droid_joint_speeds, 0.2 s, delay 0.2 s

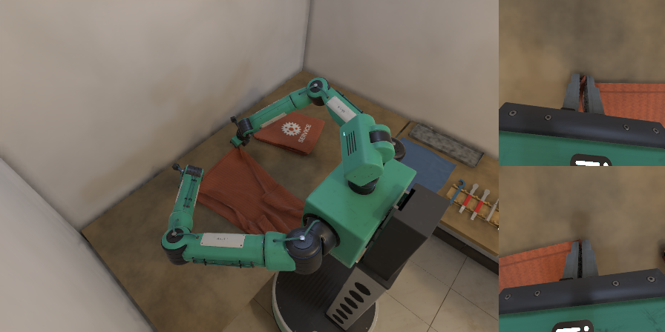R joints 96 19 -124 76 -101 47 65, 760 -128 23, 41 0 -91, 1 -100 0, 3. L joints 79 38 -96 85 62 -62 -125, 735 228 24, 40 0 -91, 0 -100 0, 8. Torso joints 607. Base. Camera -81 611 1242, 45 -44 -78, -73 -68 -3

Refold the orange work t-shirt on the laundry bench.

[0.02, 0.06, 0.02, 0.05, 0.01, -0.04, -0.01, 0.98, 0.01, 0.04, 0.03, 0.01, 0.03, 0.03, -0.04, 0.92, 0.000, 0.000, 0.000, 0.00]
